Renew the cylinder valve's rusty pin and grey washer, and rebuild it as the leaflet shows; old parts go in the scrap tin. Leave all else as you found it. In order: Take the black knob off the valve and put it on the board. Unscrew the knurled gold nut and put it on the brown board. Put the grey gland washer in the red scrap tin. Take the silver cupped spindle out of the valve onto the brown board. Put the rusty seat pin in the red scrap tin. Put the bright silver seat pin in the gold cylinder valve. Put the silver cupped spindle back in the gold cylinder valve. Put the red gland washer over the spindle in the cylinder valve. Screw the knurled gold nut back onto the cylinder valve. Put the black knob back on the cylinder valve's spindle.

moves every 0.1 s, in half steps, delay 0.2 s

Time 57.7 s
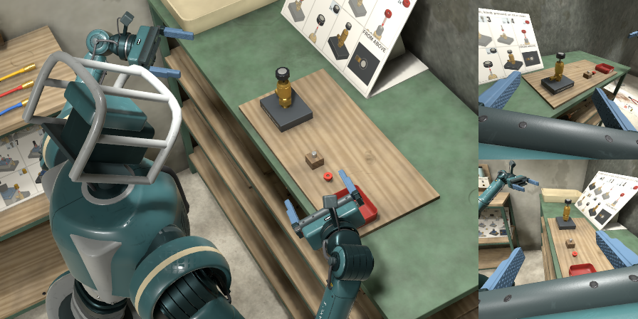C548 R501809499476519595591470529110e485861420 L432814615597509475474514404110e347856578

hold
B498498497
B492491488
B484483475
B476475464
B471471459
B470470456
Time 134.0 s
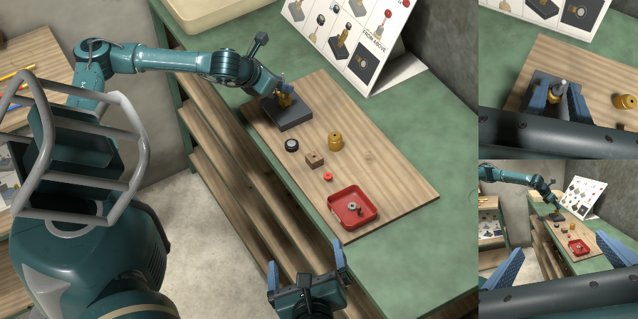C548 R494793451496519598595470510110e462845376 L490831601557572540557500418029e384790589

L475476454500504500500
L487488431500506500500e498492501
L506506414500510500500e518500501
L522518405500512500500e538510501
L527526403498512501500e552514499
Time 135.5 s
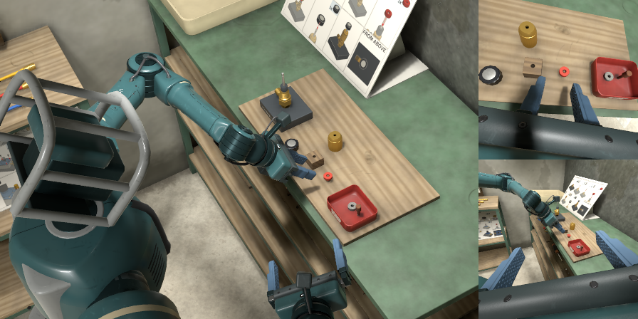C548 R494793451496519598595470510110e462845376 L501842540565572524534500406040e415799582

hold
hold
hold
L517510508
L533520516
L539524518
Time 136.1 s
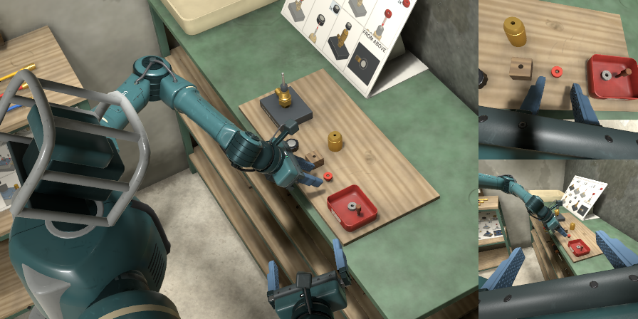C548 R494793451496519598595470510110e462845376 L504845540566572523532500405040e416801581

L533520516
L522512510
L513506505500500500474
L506504499
hold
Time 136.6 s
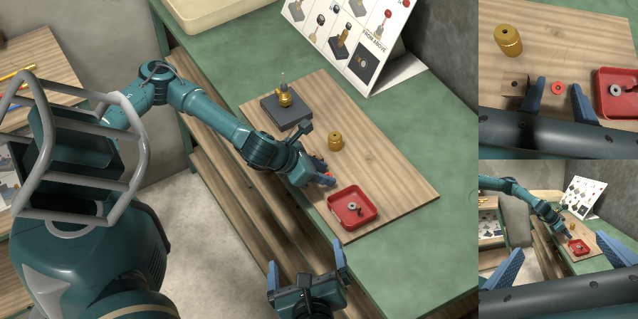C548 R494793451496519598595470510110e462845376 L512850544566572523532500405039e419802579

hold
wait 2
L498500501500500500492
L498492501
L500474500
L495456513500498500500
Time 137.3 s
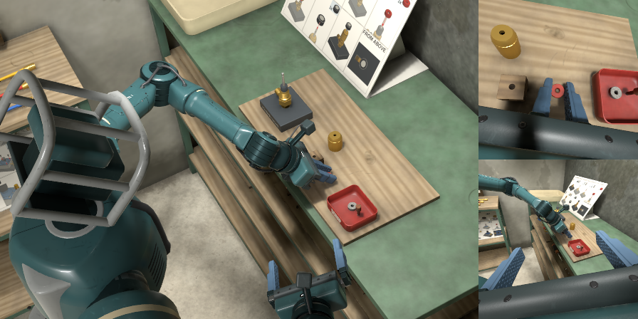C548 R494793451496519598595470510110e462845376 L512850544566572523532500405019e419803579

L481446537500494500500
L470440557500490500500e458466525
L466434567500488500500e452462525
L464430573500488500500e447462523
L462432573500488500500e442462523
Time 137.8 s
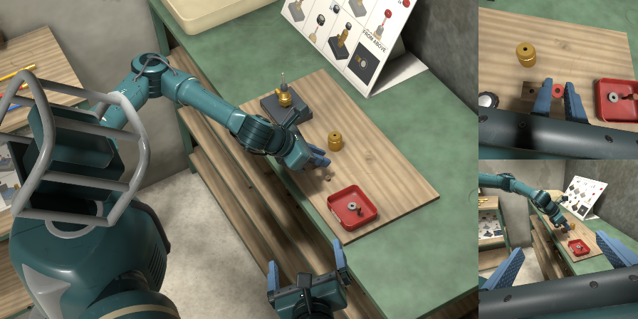C548 R494793451496519598595470510110e462845376 L508838552565572526537500407019e411795584

L461440576500486500500
L459448579500486500500
L456456585500488500500
L454468588503488501500
L454478590503488501500
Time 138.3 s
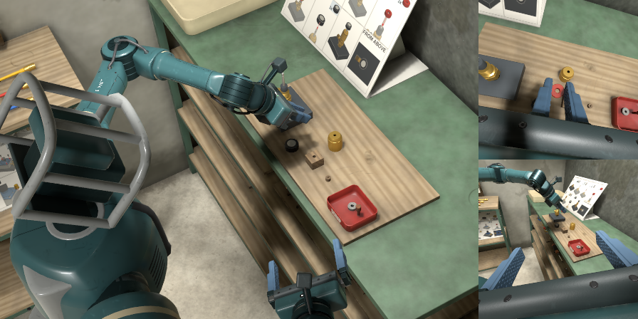C548 R494793451496519598595470510110e463846376 L497822572562572533547499412019e395788589

L455486587500488500500
L460490577500490500500
L469494559500492500500e462488499
L481496537500494500500
hold
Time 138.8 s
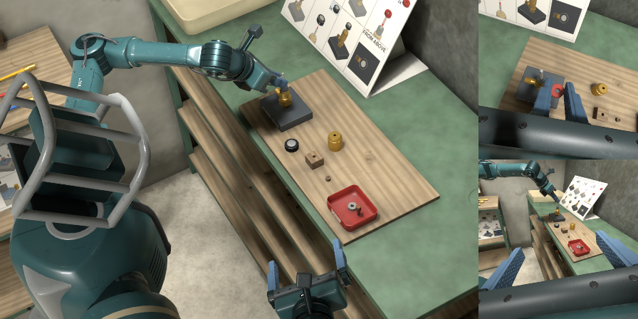C548 R494793451496519598595470510110e463846376 L486817593558572539556500417019e381786589

L497500503
L500500500
hold
L506502504
L518504512
L524504516
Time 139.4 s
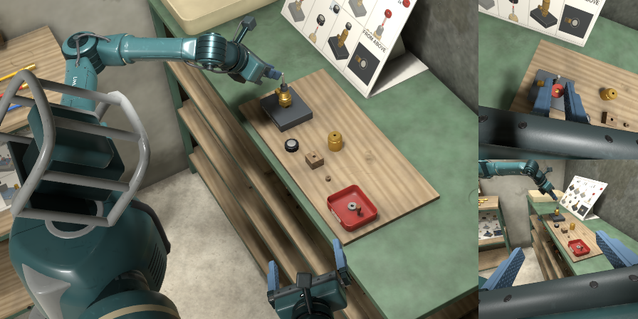C548 R494793451496519598595470510110e462845376 L484816597557572540557500418019e380785589

L524504516
L519504513
L512504508
L506504504
L503506501
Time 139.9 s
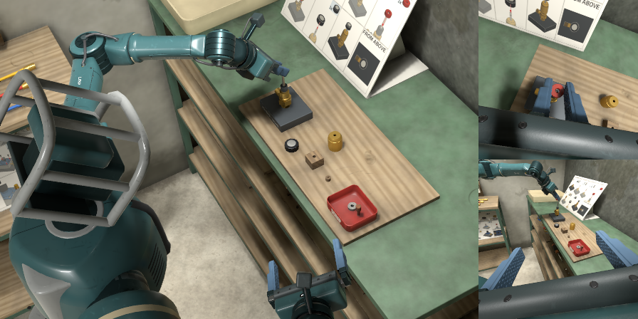C548 R494793451496519598595470510110e462845376 L490818600557572540557500418019e385786589

L500508500
L500512500
L500510500
hold
hold
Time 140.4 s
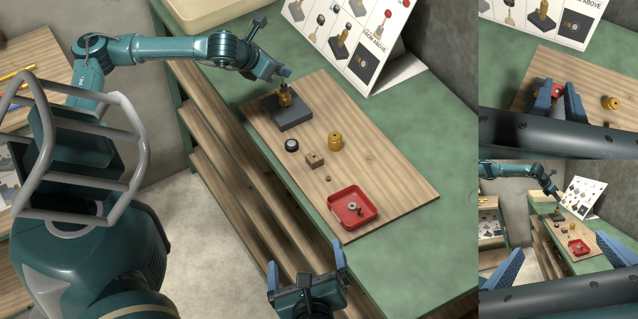C548 R494793451496519598595470510110e462845376 L490820600557572540557500418019e385787589

hold
L500512500
L500526500
L500538500
L499536498
L497526499
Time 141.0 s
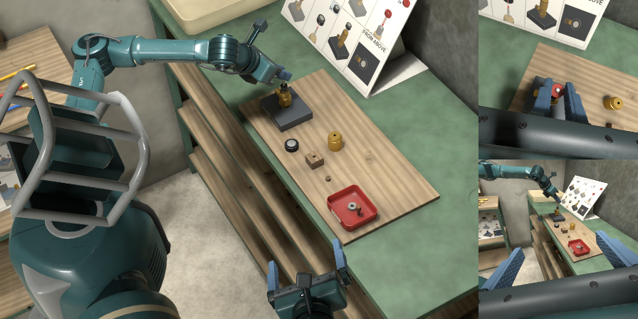C548 R494793451496519598595470510110e462845376 L490823600557572540557500418019e385788589

L500518500500500500515
L500508500500500500512
hold
hold
hold
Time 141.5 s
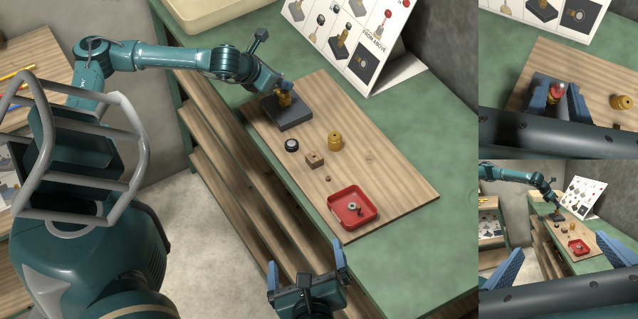C548 R494793451496519598595470510110e462845376 L490829600557572540557500418031e385789589

hold
L495478498
L490454493500500500523
L492440486498498501500
L497444477495494504500
L511470467488484507500
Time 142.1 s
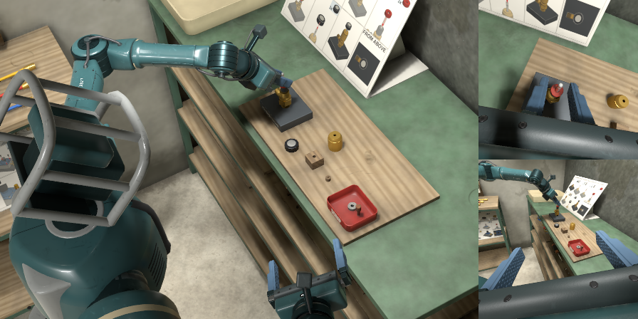C548 R494793451496519598595470510110e462845376 L489823599557572540558500418038e384787589

L523500457481476511500
L531518451476472515500e580498493
L533520451476472515500e587496488
L535522452476472515500e582498483
L535524456478472514500
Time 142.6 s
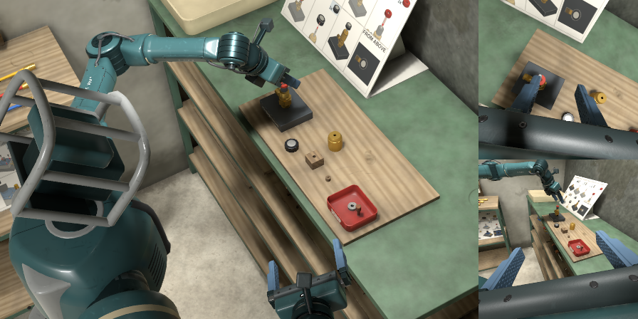C548 R494793451496520598595470510110e462845376 L493819589543582537571494430054e400786588

L537526460478470514500
L538532462476470515500
L541534464475472513500
L543536468475472513500
L544536470478472514500
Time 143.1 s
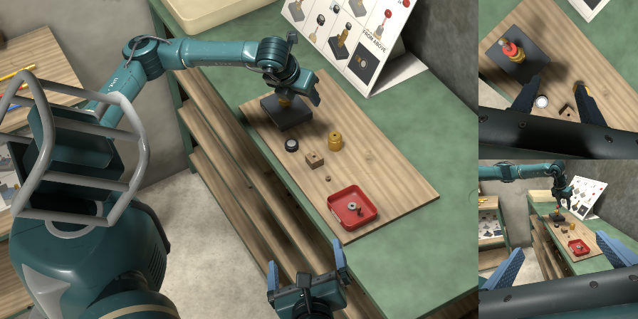C548 R494793451496519598595470510110e462845376 L503826578523593527588492453054e420788581

L543536468478472514500
L541536469477472512500
L538536472477472512500
L526540480479474512500
L513540485483478510500
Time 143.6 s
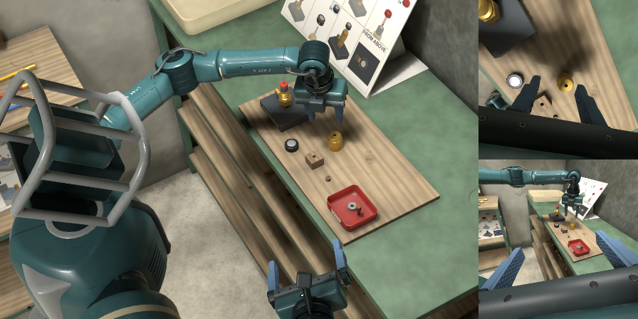C548 R494793451496519598595470510110e462845376 L514835570506599510597496478054e438790569

L504526494490486507500
hold
hold
hold
hold
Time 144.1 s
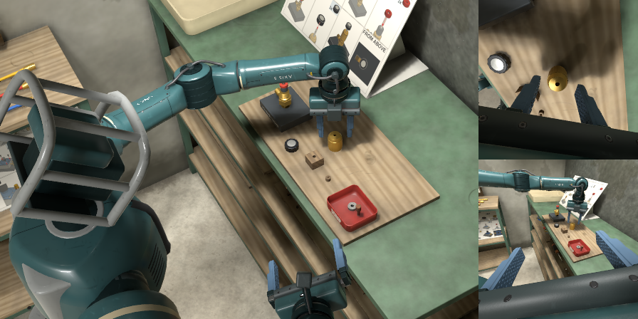C548 R494793451496519598595470510110e462845376 L517842567499600500600501491054e442792564

hold
L497516499
L497532497
L497542499
L499538498500500500460
L499528498499500498460
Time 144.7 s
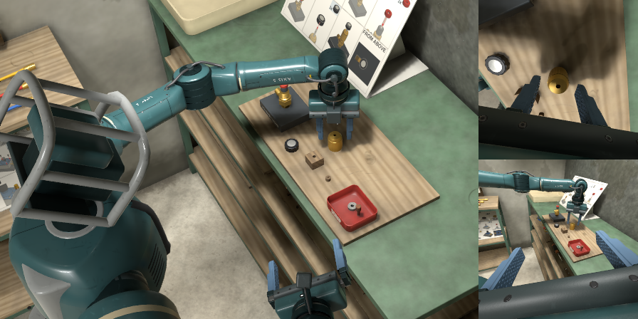C548 R494793451496519598595470510110e462845376 L516846567499600500600501491054e442795564

L500518500500500500460
L498508501500500500460
L500502500500500500466
L500502500
hold
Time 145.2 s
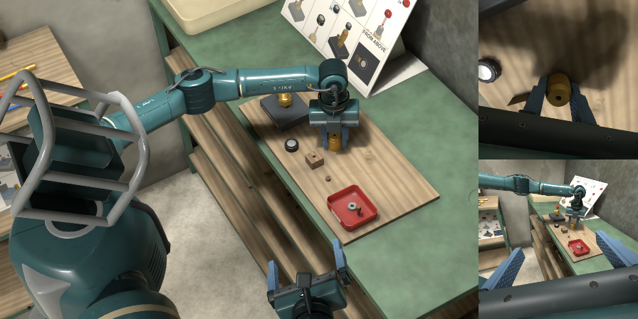C548 R494793451496519598595470510110e462845376 L516851567500600500600500491034e441797564

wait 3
L500490500
L499476503
L489452514
L474434525
L464422533
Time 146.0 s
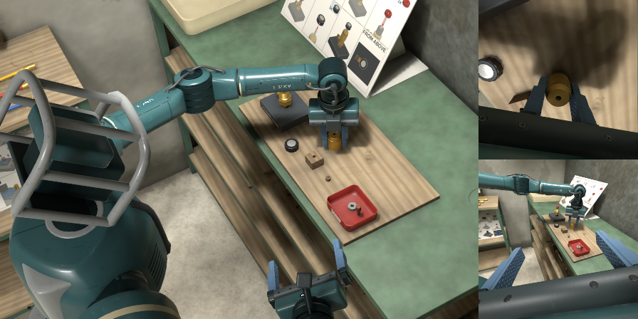C548 R494793451496519598595470510110e462845376 L516848568500600500600500491033e440795565

L460418537
L457420541
L453424542
L449432549
L445444553
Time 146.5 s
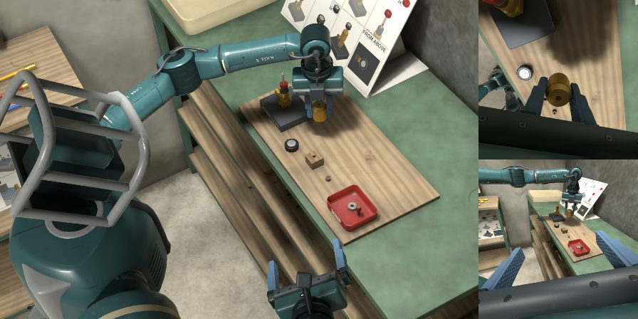C548 R494793451496519598595470510110e462845376 L506828577500600500600500491033e431787574

L440458557
L439470555
L450482546
L464490533
L481496517
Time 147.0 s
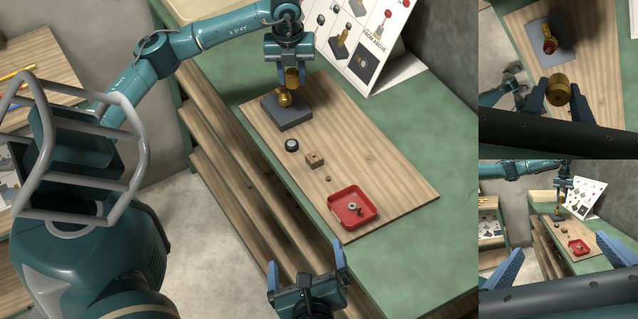C548 R494793451496519598595470510110e462845376 L491816591500600499600500491033e419783582

hold
hold
hold
hold
L501502513
L503504523
